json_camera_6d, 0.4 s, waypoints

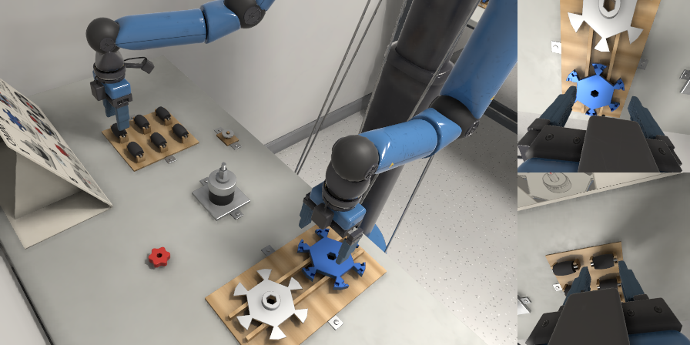R -352 -136 1095, -11 69 72, -64 -60 48, 51. L 129 130 871, -12 69 72, -64 -61 48, 94. Base. Camera 796, 11 -69 -71
{"right": {"position": [-0.352, -0.136, 1.095], "rotation": [-0.763, 0.402, -0.507, -0.637, -0.602, 0.481], "gripper": 0.051}, "left": {"position": [0.129, 0.130, 0.871], "rotation": [-0.763, 0.399, -0.508, -0.636, -0.605, 0.479], "gripper": 0.094}, "base": [0.000, 0.000, 0.000]}

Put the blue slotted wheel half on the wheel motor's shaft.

{"right": {"position": [-0.353, -0.136, 1.095], "rotation": [-0.763, 0.402, -0.507, -0.637, -0.602, 0.481], "gripper": 0.051}, "left": {"position": [0.158, 0.154, 0.901], "rotation": [-0.763, 0.400, -0.508, -0.636, -0.603, 0.481], "gripper": 0.094}, "base": [0.000, 0.000, 0.000]}
